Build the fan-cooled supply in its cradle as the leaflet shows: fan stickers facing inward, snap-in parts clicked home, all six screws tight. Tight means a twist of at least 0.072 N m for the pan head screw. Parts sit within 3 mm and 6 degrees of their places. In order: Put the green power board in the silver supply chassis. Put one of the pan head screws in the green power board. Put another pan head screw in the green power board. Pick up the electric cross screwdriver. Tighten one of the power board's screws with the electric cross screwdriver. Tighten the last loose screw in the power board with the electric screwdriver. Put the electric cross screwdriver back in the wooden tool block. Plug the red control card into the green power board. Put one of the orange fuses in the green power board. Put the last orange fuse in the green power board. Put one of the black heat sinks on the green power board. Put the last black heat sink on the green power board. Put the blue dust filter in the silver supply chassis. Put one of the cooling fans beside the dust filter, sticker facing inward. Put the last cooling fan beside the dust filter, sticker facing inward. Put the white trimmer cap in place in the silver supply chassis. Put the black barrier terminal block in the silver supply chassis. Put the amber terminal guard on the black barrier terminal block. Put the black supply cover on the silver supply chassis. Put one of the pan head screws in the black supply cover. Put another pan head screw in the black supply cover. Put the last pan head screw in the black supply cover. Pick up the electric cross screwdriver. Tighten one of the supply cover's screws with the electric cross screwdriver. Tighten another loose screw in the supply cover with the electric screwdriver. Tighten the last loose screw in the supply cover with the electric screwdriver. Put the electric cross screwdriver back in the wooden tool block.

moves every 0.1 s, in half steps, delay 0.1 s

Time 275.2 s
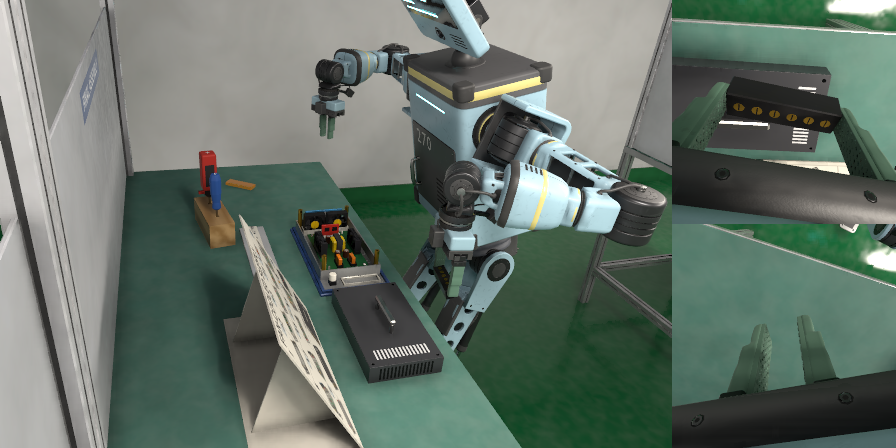C529 R501663708500600500572500431024e558607760 L564664492500600500511500401089e640614480

hold
hold
hold
hold
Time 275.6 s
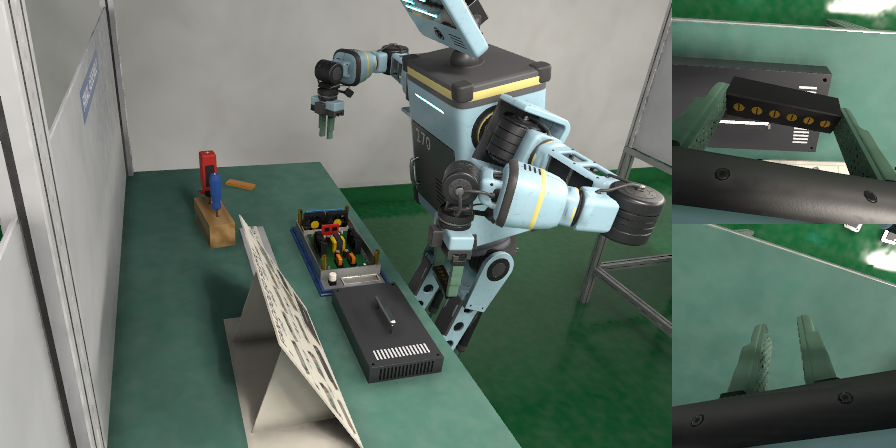C529 R500664708500600500572500431024e558607760 L564664492500600500510500401089e639613480

hold
hold
L488510521502514501500
L473520542506528502500
L459528561508542502500
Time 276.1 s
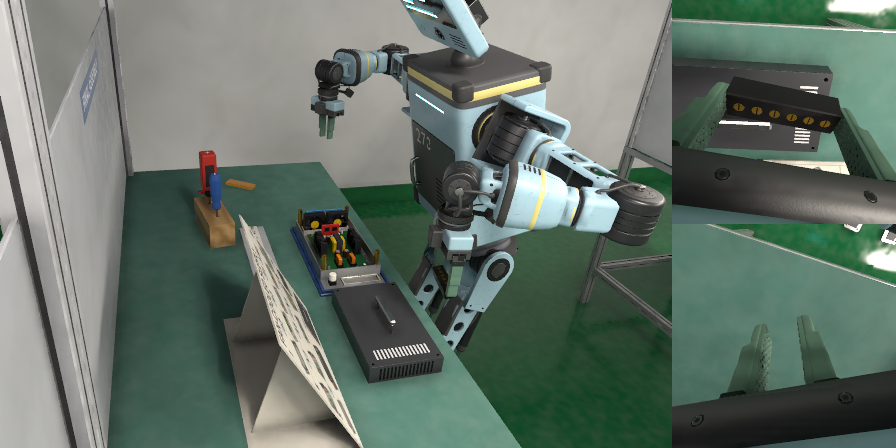C529 R501663708500600500572500431024e559607760 L562665495500600501504501400089e636612478

L454534574509550505500
L450538579508554507500
L449538581508554507500
L449538581510554509500
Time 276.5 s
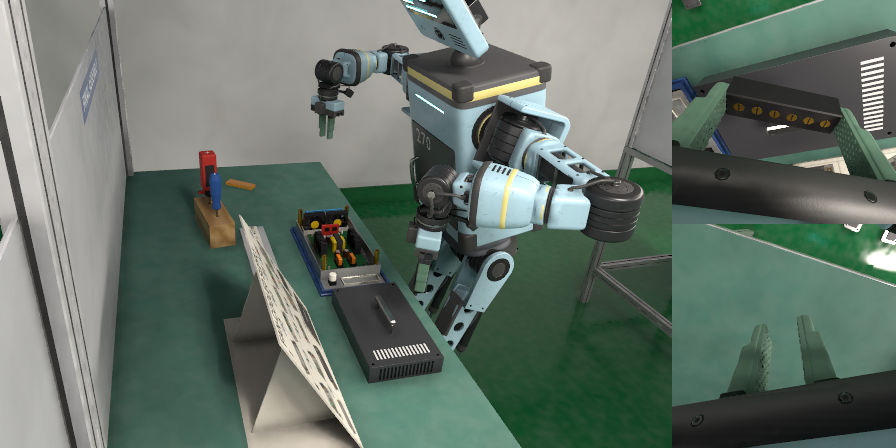C529 R501664708500600500572500431024e558607760 L552673511498600507467506406089e620609474

L449538581510554509500
L447538581509554511500e402490499
L447538581507554512500e399492504
L448538579507554512500e402498509
